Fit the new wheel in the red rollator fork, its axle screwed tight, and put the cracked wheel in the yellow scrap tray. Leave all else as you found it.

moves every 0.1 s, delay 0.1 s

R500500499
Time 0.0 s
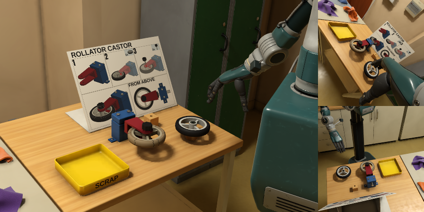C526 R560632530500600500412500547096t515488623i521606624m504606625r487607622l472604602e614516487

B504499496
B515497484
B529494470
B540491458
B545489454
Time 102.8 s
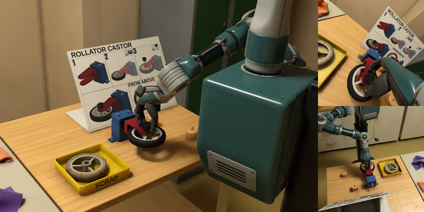C526 R498654530501600500435501576047t515516624i524578625m506578625r490540564l479539558e580574545

R500500500500453501500r500500502
R500500500500460501500
R499499500499468501500e511492497
R499499500499473500500
R500499500500474500500
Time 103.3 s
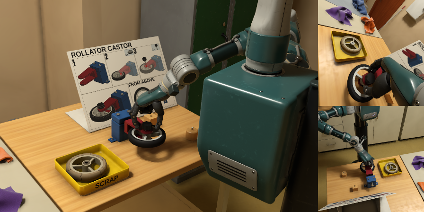C526 R498654530500600500401500511047t515516624i524578625m506578625r490540566l479539559e596574543

R500499500500473500500e501503500
R500499500500473501500e502514501
R501500498500472500500e501519502
R501499497500471500500
R500499498500467500500
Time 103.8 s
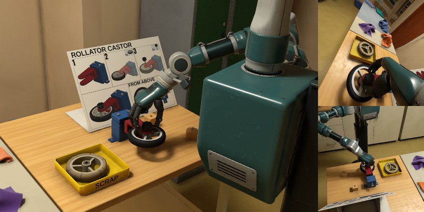C526 R498654530500600501407501463047t515516624i524578625m506578625r490540566l479539559e596576543

R499499498500461500500
R500500498500455500500
R500500498500450500500e461505503
R500500499500446500500e453503502
R500499498500444500500e449503498
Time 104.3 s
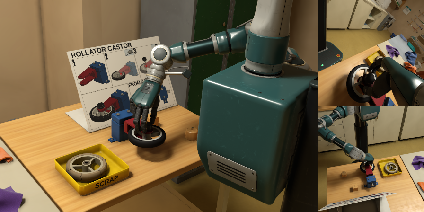C526 R498654530500600501461500408047t515516624i524578625m506578625r490540566l479539559e583581546

R500500498500444499500
R501500499501444499500e452502493
R501499500501444499500e456498491
R501500500502444500500e461496490
R501500499502444500500e467495490
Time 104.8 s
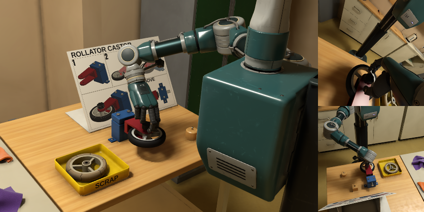C526 R498654530499600499559500419047t515516624i524578625m506578625r490540566l479539559e558581544

R500499499502444499500e473493490
R500500500502448499500e480492492
R500500500502458499500e487493494
R500499500501470500500
R500500499501485500500
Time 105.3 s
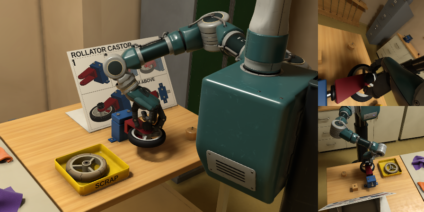C526 R497654530500600500600500495047t515516624i524578625m506578625r490540566l479539559e546578540

hold
hold
Rt500501500i500499500m500499500
Rt500507500i500494500m500493500
R501500499t500512500i500488500m500488500
R501500498500501500500t500512500i500488500m500488500
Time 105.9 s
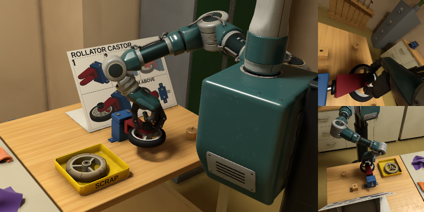C526 R497654530500600500600500502044t515517624i524576625m506576625r490540566l479539559e545577540

Rt500506499i500497500m500498499
R500500498500505500500t502522493i498491497m499492496r500500498l500501498
R500500498500523500500t505540481i497482493m499483491r500500497l501500497
R500500499500543500500t507548473i497475490m499477489e508508504
R501499499500553500500t506546474r500500497l501500497e517507507
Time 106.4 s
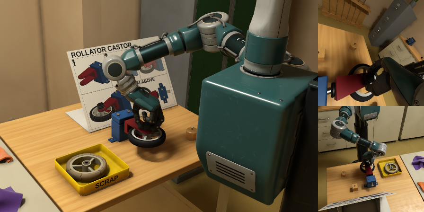C526 R497654530500600500599500488026t515527624i524568625m506567624r490540564l479539558e546579540

R502499499500556500500t507547473i496473489m499476489r500500497
R502499498500556501500t507546475i495474490m498477490l500500498
R503499498500556501500t508541480i495477492m498480492r500500497l500500498e537504511
R502499497500556501500t507537484i497481494m499484494l500500498
R502499497500556500500t507531487i497485495m502489496r500501497l500501498
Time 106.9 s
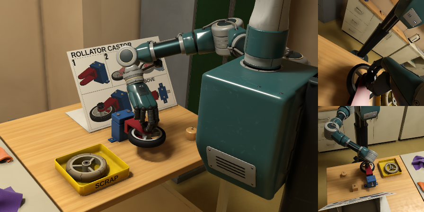C526 R497655530500600501544501410023t512528624i525567625m503564624r490540560l479539554e560582545

R503499497499556500500t506525492i497488497m501492498l500501498
R503499497499556501500t506520494i497491497m501495498r500501498
R503499496500556501500t506517495i497492498m501496498l500501499
R502499496500554500500t506517496m501496499r499501499l500501499
R502499496499547500500t507521494i498489497m501494498
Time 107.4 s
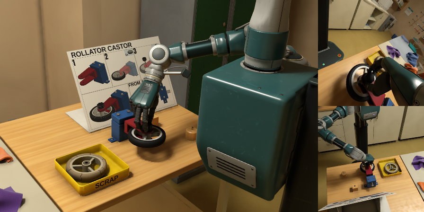C526 R497654531500600501446501416025t513526624i524568625m505566624r490541557l479541552e585583546

R502499496500539501500t508529489i498485495m500489496r499501499
R502500496500535501500t508533486i498482494m500486494r500502499
R502500495500532500500t508534486i497481494
R501500495500531500500t508536484i497480493m500485493e505483498
R501500495500530500500t508535485m500485494e503492499
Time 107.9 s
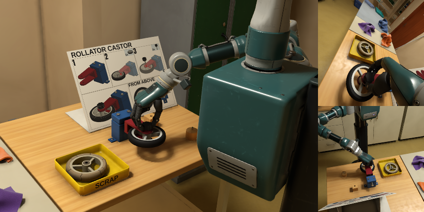C526 R498654531500600500404501473024t513528624i524568625m505566624r490543556l478541551e598581543

R501500495500530500500t508532487i497481494m500487495e505508499
R501500495500533500500t508530488i497483494m500488495e500513500
R500500495500535500500t508528490i497483495m501489496
R500500495501538500500t508526490i497484495
R499500495501545500500t507526491m501490497
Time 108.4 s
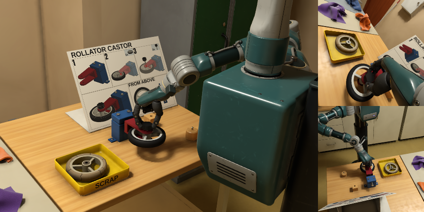C526 R498654531500600500405500532024t514528624i524568625m505566624r490543556l478541551e598582543

R498500495500551500500t507525491
R498500495500555501500t506525491i498484495e447505504
R498500496501556500500e441505501
R498500496501555500500t505524492m500491497e443507497
R498500497500555500500e451512494
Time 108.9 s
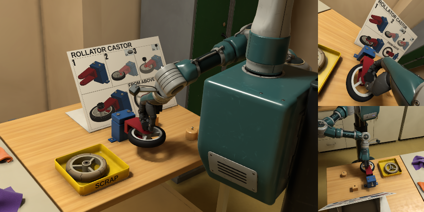C526 R498654530500600500468500595024t515527624i524568625m506565625r490543556l478541551e576585546

R498500497500556500500e453501492
R498500497500554499500e455486490
R498499498501544499500t506526491
R498499498501532500500t506528490i498483495m500489496
R499499499500518500500t506529489i498482494
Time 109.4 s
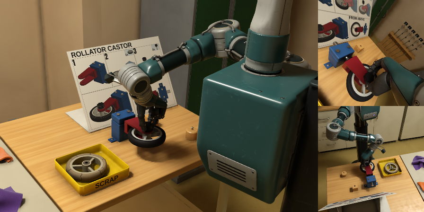C526 R498654530500600500559500581025t515528624i524568625m506566625r490543556l478541551e553584543

hold
hold
Rt504521493i497487496m500492497
Rt501507498i499496499m500497499e499494500
R498500499501499501500t500499500i500501500m500501500
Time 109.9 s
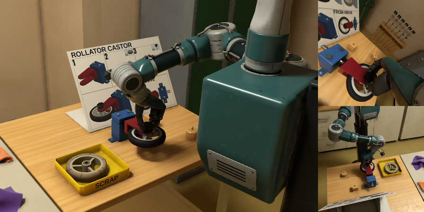C526 R498654530501600500571500571024t515528624i524568625m506565625r490543556l478541551e551586542

R498499498501495501500t500499500
R498499499500477500500t500499500i500502500m500502500e504476501
R499499500500457500500t501498500i500502500m500502500e513469503
R500499499500446500500t501493500i500505500m500505500r500499501l500499501e528480507
R501500497500445500500t501490500i500508500m501510500r500500503l501498503e540494510
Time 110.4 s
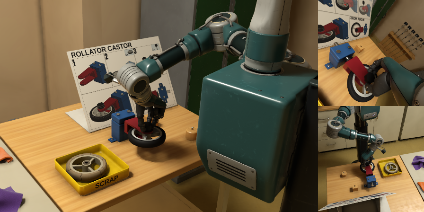C526 R497654530500600500545500589031t514525624i524571625m505569625r490543556l478541551e553577543

R501499498500445500500t500492500i500506500m501510500r500499504l500498505e548497509
R500499499500445500500i499502500m501505500r500497505e553496507
R500499499500445500500r500498506
R501499498500446501500l501500502e561507500
R501499499500449501500m500499500r500501503
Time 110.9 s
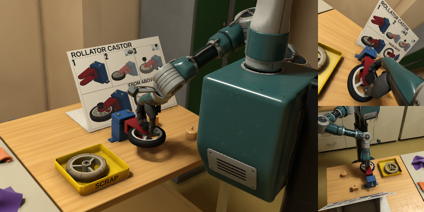C526 R497655530501600500448501585048t515516624i524578625m506579625r490540562l478539556e577574546

R501499499500452501500r500500502l501500502
R500498499500458501500l500500502
R500499500500465501500
R500499500499470500500l500500502e506489498
R500499500499472500500l500500501
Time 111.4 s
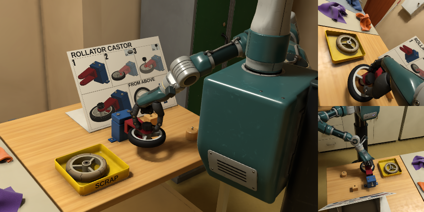C526 R498655530501600501402500520047t515515624i523577625m506578625r490540566l479539559e596575543

R499499500500472501500e498495500
R499500499500473501500e500508501
R500500499500473500500e500516502
R501499499500473500500
R501499498500468500500
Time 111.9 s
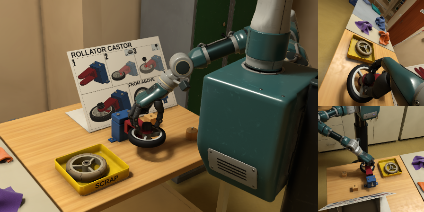C526 R498655530500600500405500470047t515515624i523577625m506578625r490540566l479539560e595575544

R500500497500461500500
R499500497500455500500
R499499497500450500500e462507503
R500499498500447500500e455505502
R500499499500445500500e451504499
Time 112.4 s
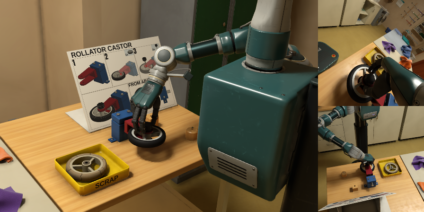C526 R498655530500600500449500414047t515515624i523577625m506578625r490540566l479539560e583580546

R501500498501445499500e450501496
R501500498501445499500e451499493
R500499499501445499500e455499491
R500499500501445499500e460499490
R501500500502445499500e465496489
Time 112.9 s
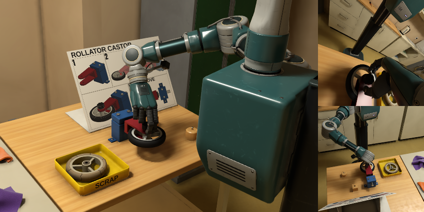C526 R498654529499600499545500411047t515515624i523577625m506578625r490540566l479539560e559581544

R501500500502444500500e472492490
R501499500502448500500e479493492
R500497500501458500500e485492494
R500500500501471499500
R500499499501485499500
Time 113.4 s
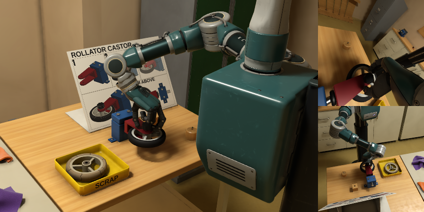C526 R498654530499600499599501483047t515515624i523577625m506578625r490540566l479539560e546578541

R500499499
hold
hold
R500501499t500501500i500499500m500499500
R500502499501501501500t500507500i500494500m500493500
Rt500512500i500488500m500488500
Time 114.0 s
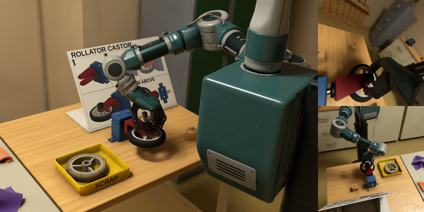C526 R498654530500600500600500496047t515515624i523577625m506578625r490540566l479539560e545577540

Ri500489500m500488500
R501500498500501500500t500508500i500495500m500495500
R501500498500504500500t500499500i500499500
R501500498500522500500t502519495i499490497m500492496r500500499l500500499
R501500498500542500500t504538484i497480493m499482492r500500497l501500497e511508505
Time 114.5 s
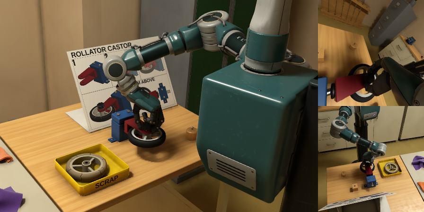C526 R498655530500600501600501493029t515524625i524568626m506567626r490540566l479539560e546577540

R501500499500551500500t507550473i496473489m499476488e517508506
R501500499500553500500m499478489r500500497e523507508
R501499499500554501500t509549473i497472489m498476489r500500497l501500497e530507510
R501499500500554501500t510547475i498474490m495478490e536504509
R502500499499553501500t509541481i500477492m498481492r500500497e540503509
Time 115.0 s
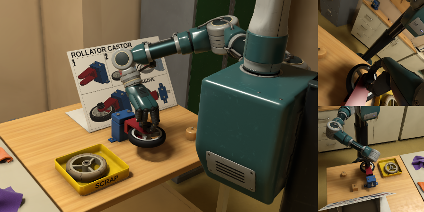C526 R497655530500600501559501419024t512526624i520567625m508565624r490540562l479539556e556581544

R502500498499553500500t506535485i504480493m502487494r500500497l500500498e544502507
R503500498499554500500t504529489i503483495m502491496l500500498e547500505
R504500498500554500500t504523492i500487496m500493497r500501497e550498502
R504500498500554501500t506518495i499490497m501495498l500501499e548498500
R503499498500552501500t507514497i499491498m501496499l500501499e544496497
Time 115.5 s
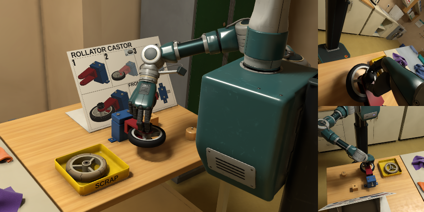C526 R497655530500600501466501406024t511527623i524566625m505564625r490540558l479539553e578581546

R503500497500546501500t508514497r499501499e533491496
R503500496500540500500t508517496i498489497m500493498l500501499e523488496
R503500496500536500500t509522493i497487496m500491496r499502499e516486496
R503500495500532500500t509527491i497484495m499488495e512491497
R503500495499530500500t509529489i497483494m499487495l500501500e512502498
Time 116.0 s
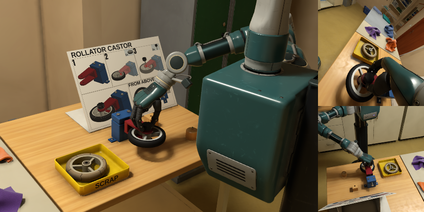C526 R497655531500600501408501460024t512526624i524567626m506565625r490542556l478541551e594575544

R503500494499529500500t510533487i497480493m499486494e511510499
R502500494500530500500m500486494e508517499
R501500494500532500500t510531487e504522500
R501500494500535500500t510529489i498481494m501488495e497519502
R500500494500539500500t509526491i498483495m501489496
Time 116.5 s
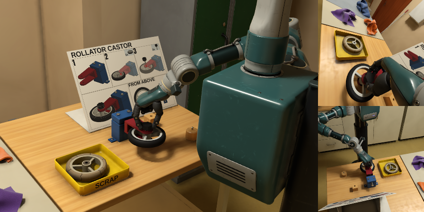C526 R498655531500600500401500515023t512528624i524568626m505564625r490543556l478542551e599581543

R499500493501545500500t508524492i498483495m500490496
R499500493500549500500t508521494i498486496m500492497
R499500494500552500500t508518494m500493497e452507505
R498499494500549500500t509517495i497487496m500493498e449506502
R498499495501539500500t511516496e459506500
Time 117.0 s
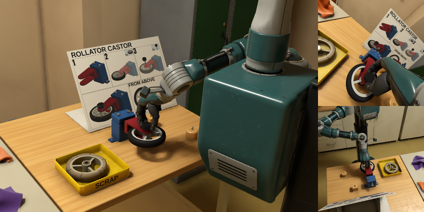C526 R498655531500600500445500584024t511528623i525568626m506565625r490543556l478542551e584586546

R499499495501527500500t514520494i497485495m500490496e471505498
Rt516523492i497484495m500488495
R500500497500504499500t512526491i497483495m500486495
Rt510532487i496480493m500482492
Rt510535485i496478492m500480492
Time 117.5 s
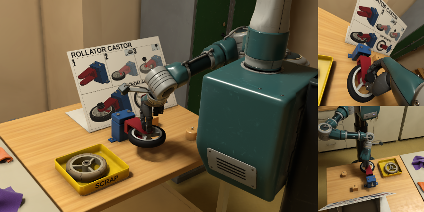C526 R498655530500600501483499599025t515527624i525567625m506567625r490543556l478542551e572588546

Rt510534486m500481492
Rt510532487i496479493
Rt510530488i496481493m499483493
Rt509527490i496482494m499485494
R500500497500505500500t509523492i496484495m499487495
R500500497500516500500t509522493i496485495
R500500497500521500500t510521493
R500500496500513500500
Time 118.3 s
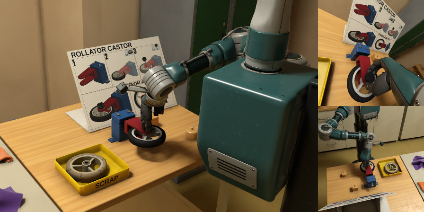C526 R498655530500600500493500600025t513527624i525567625m506567626r490543556l478542551e569589546

Rt512523492
R499500497500501500500t513526490i497482494m500486494
Rt513529489i497480494m499484494
Rt513532487i497478493m499483493
hold
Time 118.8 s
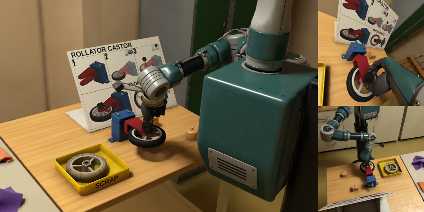C526 R498655530500600500504500600024t513528624i524568626m505566625r490543556l478542551e567590545

Rt513530488m500485494
Rt513528490i496481494m501487495
Rt508517495i497488497m501492497
Rt501503500i499498500m500498500
R498500498t500499500i500501500m499500500
Rt500499500i500501500m499501500
R498496498t501498499i500502499m500502499
R498488498t501498500i500502500m500502500
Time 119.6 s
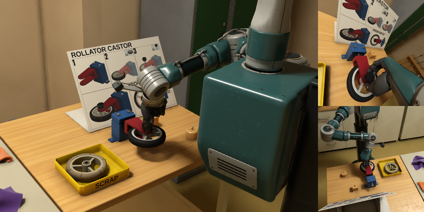C526 R498655530500600500505500600028t512525624i525570626m504567626r490543556l478542551e566590545

R499478498t501493500i500507499m501507499r500499502l500499502
R503471499t501489501i500511500m501513499r500499504l501498503e506483502
R509468503t501485500i499514499m501518499l501498506e514482503
R517467509t501484500i499515500m501517500r500499506l500500504
R523468514t501488500i499510500m501510500l500500503
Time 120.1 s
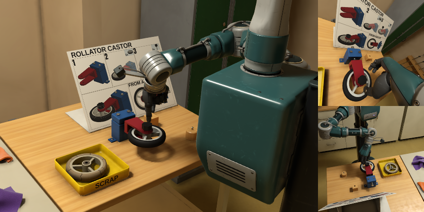C526 R500642531499600500504500600056t514512624i524583625m506584625r490542560l479540555e569584546

R526470516r500499505l500500502
R524474515r500500502
R519479513r500500502l500500501
R512485509l501500501
R506492504
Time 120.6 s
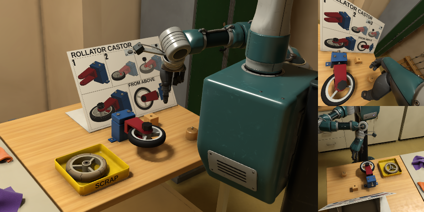C526 R512629539499600500504500600073t515503624i524591625m506591625r490541565l478540558e586579545

hold
R500500498l500499501
hold
hold
hold
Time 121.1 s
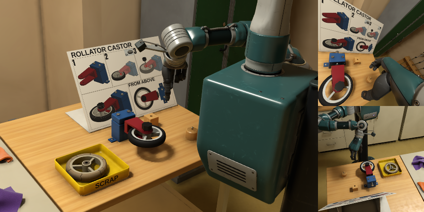C526 R513628540500600500504500600073t515503624i524591625m506591625r490541566l479539560e589579545

hold
hold
hold
hold
hold
